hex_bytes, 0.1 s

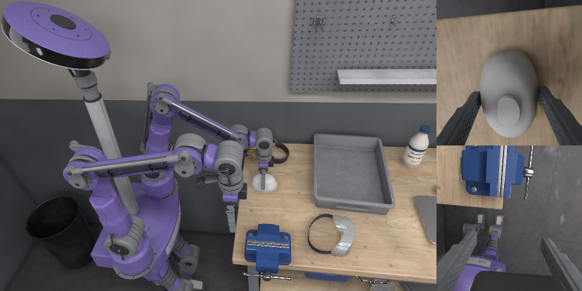R -24 792 552, 0 100 0, -15 0 -99, 80. L 103 1071 924, 0 100 0, 15 0 99, 71. Camera 1109, -6 68 74, 100 9 0

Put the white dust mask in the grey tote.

80080080080080080000080080080080080080029D
